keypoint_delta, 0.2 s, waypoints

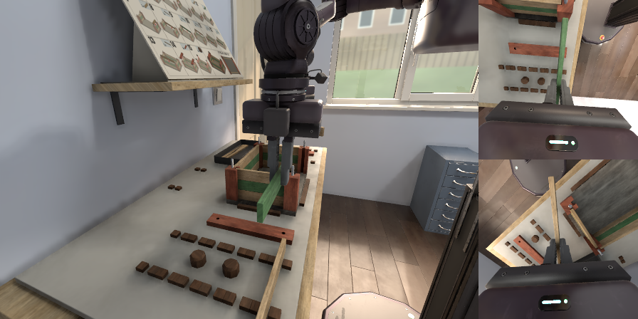R 190 148 751, 0 100 0, -81 0 -58, 7. L 62 152 334, 0 100 0, 93 0 -38, 7. Camera 323, -1 34 94, 100 3 0

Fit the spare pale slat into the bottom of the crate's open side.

R497499475497499493505499506 L500500500493500502506500497
